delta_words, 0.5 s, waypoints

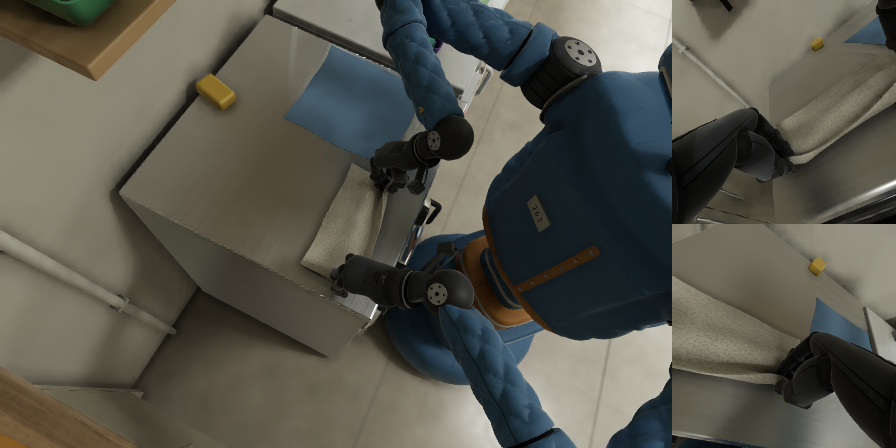R 182 741 406, 19 97 -15, -75 24 62, 0, tips 17 42 121, 25 59 125, 6 59 125, -13 53 121. L 98 742 203, -16 99 6, 92 17 -35, 1, tips 15 -36 124, 24 -53 126, 6 -54 125, -13 -49 121. Camera 1618, 9 92 39, 100 -9 0

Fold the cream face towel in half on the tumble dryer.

R right 9 up 1 near 7 tipaway 0 open 25t500483502i501512500m500509499r498516500 L right 10 up 2 near 4 tipaway 0 open 13t502507498i501489497m500490498r498486500
